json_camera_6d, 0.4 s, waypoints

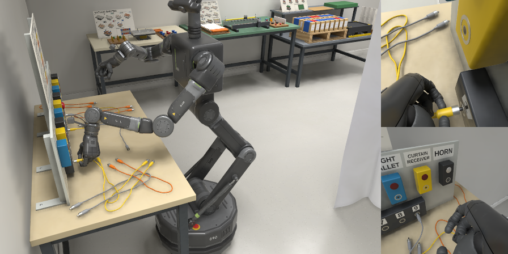R -489 -260 1828, -25 97 -4, -88 -21 43, 12, tips 17 28 106, 17 66 108, 6 44 74, -10 40 66, -21 39 60. L -491 156 1469, -56 68 48, -44 -73 52, 2, tips 15 -34 106, 18 -58 108, 6 -46 63, -10 -43 56, -22 -42 51. Base. Camera 880, -2 -88 -48
{"right": {"position": [-0.489, -0.260, 1.828], "rotation": [-0.405, -0.139, -0.904, -0.879, -0.214, 0.426], "gripper": 0.012, "thumb": [0.017, 0.028, 0.106], "index": [0.017, 0.066, 0.108], "middle": [0.006, 0.044, 0.074], "ring": [-0.010, 0.040, 0.066], "little": [-0.021, 0.039, 0.060]}, "left": {"position": [-0.491, 0.156, 1.469], "rotation": [-0.702, -0.075, -0.708, -0.444, -0.731, 0.518], "gripper": 0.002, "thumb": [0.015, -0.034, 0.106], "index": [0.018, -0.058, 0.108], "middle": [0.006, -0.046, 0.063], "ring": [-0.010, -0.043, 0.056], "little": [-0.022, -0.042, 0.051]}, "base": [0.000, 0.000, 0.000]}

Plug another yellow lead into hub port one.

{"right": {"position": [-0.489, -0.260, 1.828], "rotation": [-0.405, -0.138, -0.904, -0.879, -0.214, 0.426], "gripper": 0.012, "thumb": [0.017, 0.028, 0.106], "index": [0.017, 0.066, 0.108], "middle": [0.006, 0.044, 0.073], "ring": [-0.010, 0.040, 0.065], "little": [-0.021, 0.039, 0.060]}, "left": {"position": [-0.498, 0.155, 1.466], "rotation": [-0.698, -0.096, -0.710, -0.425, -0.742, 0.518], "gripper": 0.000, "thumb": [0.019, -0.051, 0.097], "index": [0.022, -0.041, 0.098], "middle": [0.006, -0.046, 0.063], "ring": [-0.010, -0.044, 0.055], "little": [-0.021, -0.042, 0.051]}, "base": [0.000, 0.000, 0.000]}
